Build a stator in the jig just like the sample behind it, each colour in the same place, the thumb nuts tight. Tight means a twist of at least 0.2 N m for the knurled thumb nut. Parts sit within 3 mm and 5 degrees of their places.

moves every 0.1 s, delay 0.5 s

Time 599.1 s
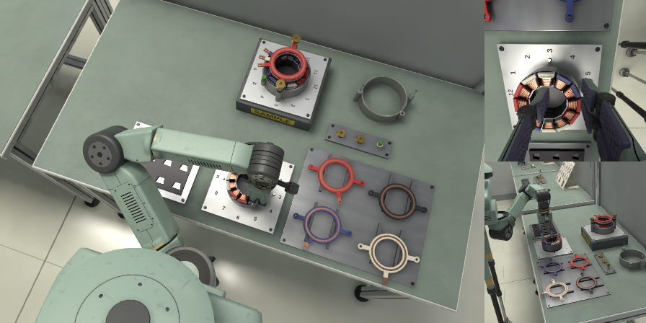C572 R514766315500600500467500406042e425722330

B514464500
B513469500
B511474500
B508481500
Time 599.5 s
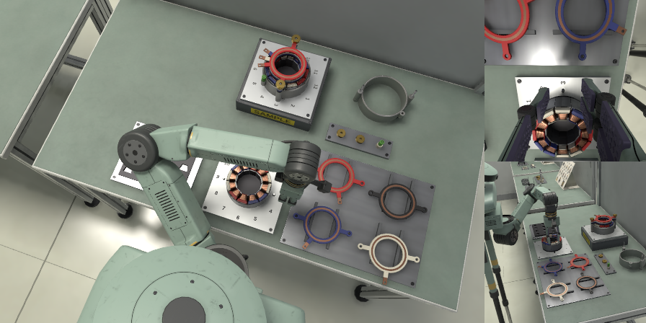C572 R534766315500600500467500406042e444722331

B505488500
hold
hold
hold
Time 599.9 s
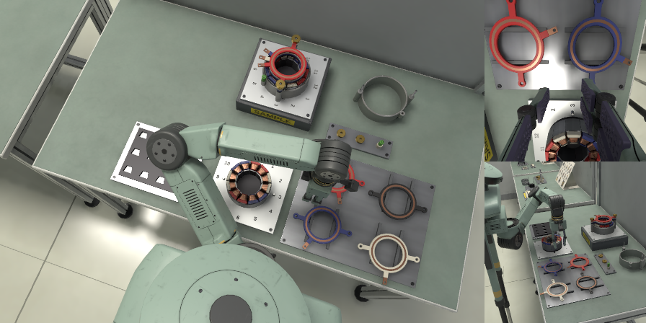C572 R549766316500600500467500406042e460722331

hold
hold
hold
hold
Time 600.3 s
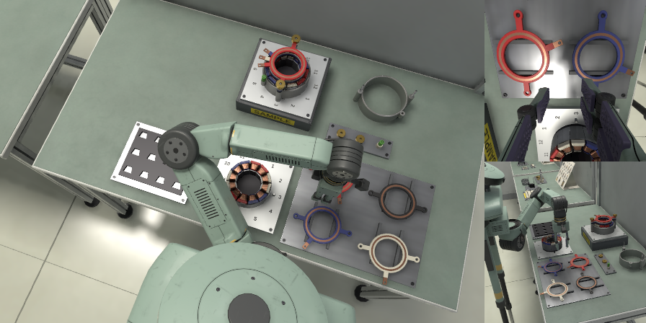C572 R554766316500600500467500406042e466722332

R502492504500502500486
R505485511500505500500
R513486528500513500500
R520493544500521500500
R525497556500526500500
